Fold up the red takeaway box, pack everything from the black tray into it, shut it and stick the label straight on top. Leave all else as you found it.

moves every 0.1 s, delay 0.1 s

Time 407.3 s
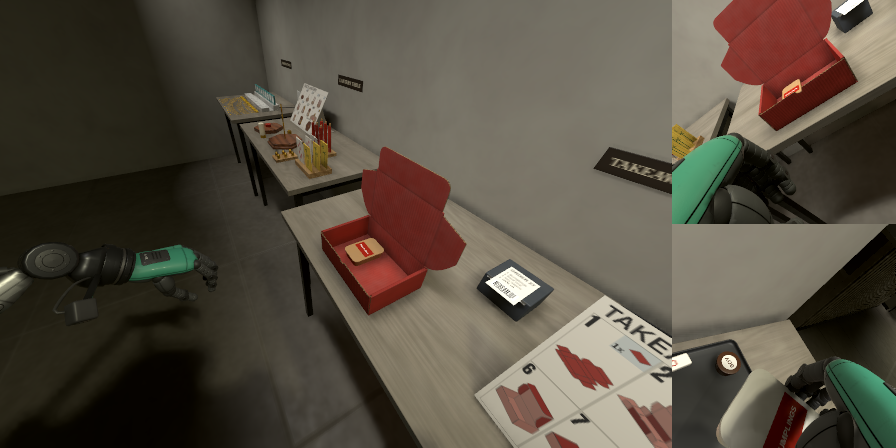C539 R682602271497600496585500448067t516507625i521589625m504590625r488590622l473585610e624529214 L430606327513599511423517439021t515471624i521435625m504435625r487435621l473433609e378570229 E495535

R473469528500484500500
R471470528500483500500
R468472527500483501500
R467473528500483501500
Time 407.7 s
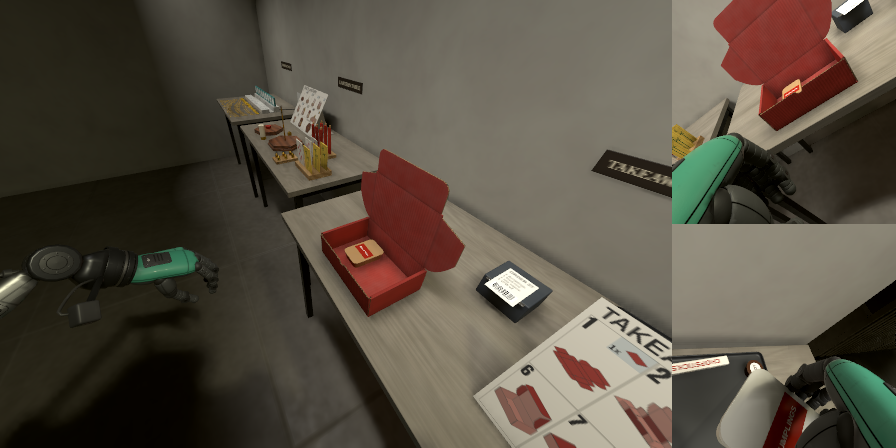C539 R668588286499600495596499473067t516507625i521589625m504590625r488590622l473585610e623529212 L430607327513599511423517438021t515471624i521435625m504435625r487435621l473433609e378570230 E495535

R466475529500482500500
R465477530500482500500
R464478529500482501500
R463478528500482501500e503506512
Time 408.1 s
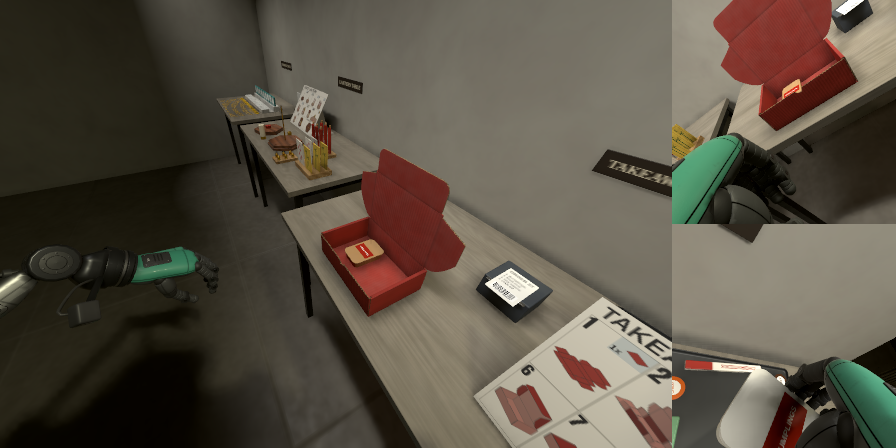C539 R654577299501600494600499500067t516507625i521589625m504590625r488590622l473585610e624529216 L430607327513599511423517438021t515471624i521435625m504435625r487435621l473433609e378570230 E495535

R463480527500482501500
R462481526500482500500
R461483523500482500500
R460486520500482501500
